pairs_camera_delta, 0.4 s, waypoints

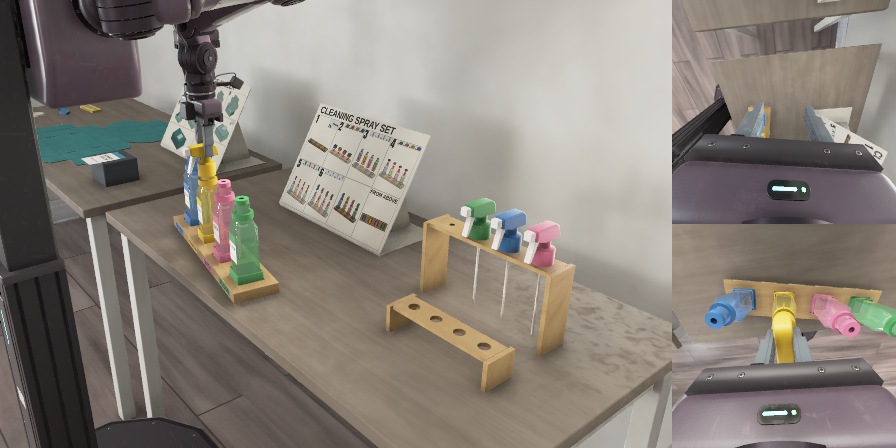R -297 -168 1491, 0 92 39, 60 32 -74, 23. L -368 -400 1768, 0 92 39, 88 -19 43, 58. Base. Camera 679, 0 -92 -40

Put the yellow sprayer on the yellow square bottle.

R: position x=+0 y=+3 z=+0 rotation rx=-0.3 ry=+44.1 rz=+19.0 grip=-23 | L: position x=+0 y=+0 z=+0 rotation rx=+0.0 ry=+0.0 rz=+0.1 | base forward=+0 left=+0 turn_left=+0.0
